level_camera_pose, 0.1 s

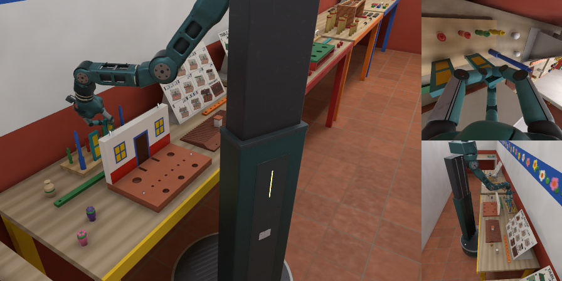R -398 631 1158, 26 83 50, 78 -49 40, 4, tips 0 -7 149, 6 4 150, -15 9 153. Base. Camera 774, 0 53 85, 100 0 0
R400658539526583550578451540004t500500500i500500500m500500500 B500500500

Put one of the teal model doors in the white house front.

R400655539526583550578451540003t500512493i482490487m525485483
